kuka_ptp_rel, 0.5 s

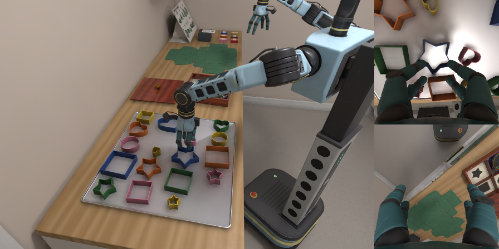R joints 96 30 -68 73 -93 115 133, 540 -179 1161, 0 0 -100, 0 100 0, 112, tips 19 -66 131, 19 66 131, -19 66 131, -19 -66 131. L joints 42 123 -74 102 -69 60 -77, 234 610 951, 0 -1 -100, 59 -81 1, 38, tips 19 27 131, 19 -27 131, -19 -28 131, -19 27 131. Torso joints 728. Base. Camera -300 1040 1589, 61 -49 -63, -63 -77 0

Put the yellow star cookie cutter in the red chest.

R: PTP_REL {A1 0.04, A2 -0.01, A3 0.01, A4 -0.10, A5 0.00, A6 0.03, A7 -0.08}
L: PTP_REL {A1 4.78, A2 -1.85, A3 -9.42, A4 -19.13, A5 7.15, A6 2.86, A7 -13.17}
L: GRIP(37.7)
